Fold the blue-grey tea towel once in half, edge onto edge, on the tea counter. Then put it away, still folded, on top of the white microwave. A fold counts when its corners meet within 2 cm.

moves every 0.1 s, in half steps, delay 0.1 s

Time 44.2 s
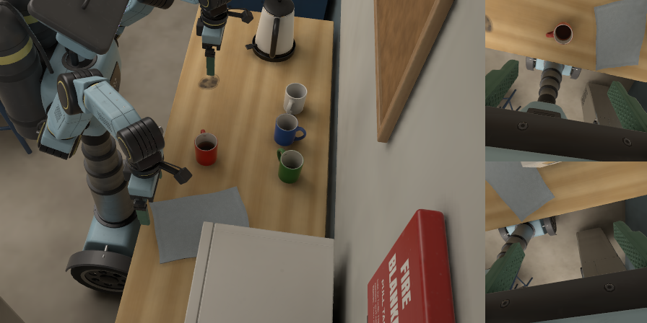C556 R465761393500600500487500401110e423734448 L496765510499600500488500401110e453747558

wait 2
R500500498
R499502496498502500500
R499502494496504501500
R499502492496506503500
R501502490494506503500
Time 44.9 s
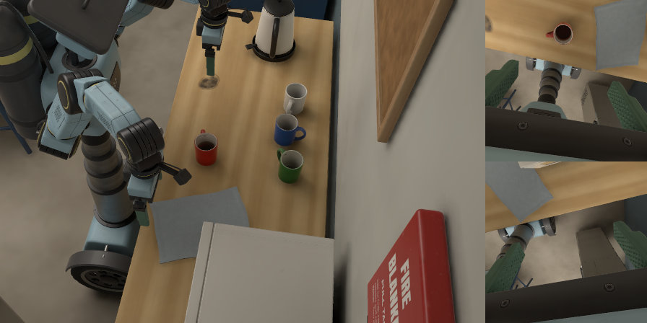C556 R465761393500600499486499401110e423734449 L496765510499600500488500401110e453747558

R500504486494508501500
R498504484492510501500e513504508
R496504482490510503500e518506510
R497502482488512504500e517508508
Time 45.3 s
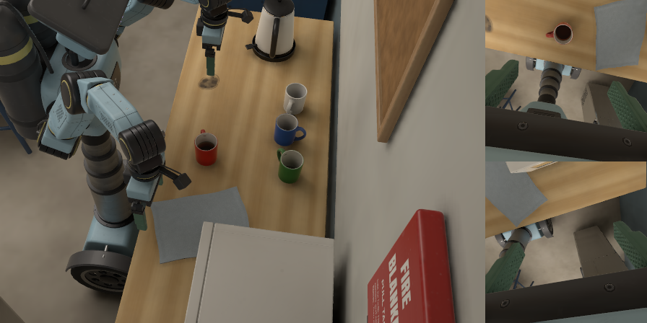C556 R464762390498600494480494402110e425735449 L496765510499600500488500401110e453747558

R497502478488514504500e517508508
R494502475486514504500e520508509
R494500473482514504500e520508511
R492498473480516505500e520510511
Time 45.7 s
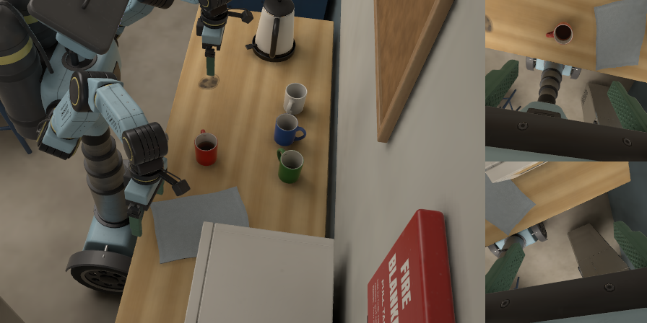C556 R463762385494599485471484406110e429736451 L496765510499600500488500401110e453747558

R490498469478518505500e524512513
R485498464477518507500e526514512
R478494461473520512500e528516514
R472490456468522515500e533520516
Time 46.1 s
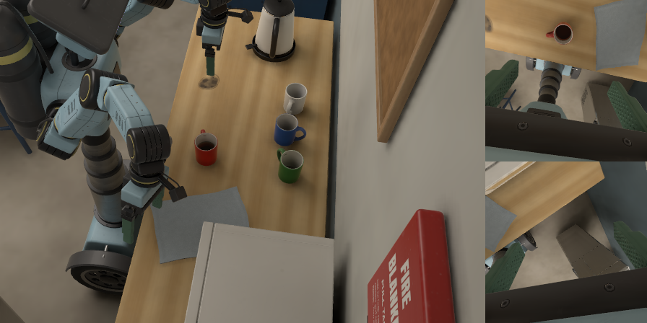C556 R461762378487595471460468414110e434739454 L496765510499600500488500401110e453747558

R462488449460524520500
R448482445456524528500
R438474446454522535500
R434468451455520541500e539536517
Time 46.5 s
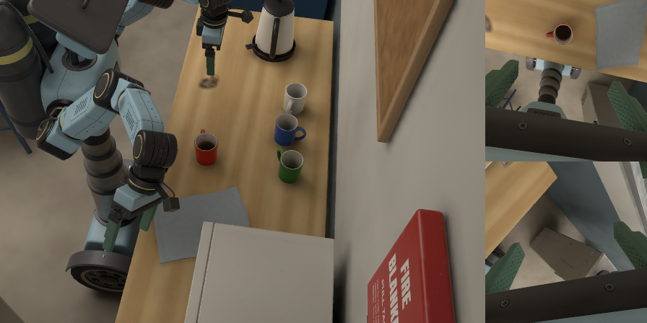C556 R452759367466579449454439436110e442744457 L496765510499600500488500401110e453747558

R433462457456516547500e536536515
R436456465459512550500e536538515
R446450473465508553500e536540511
R457448482470504557500e534540513
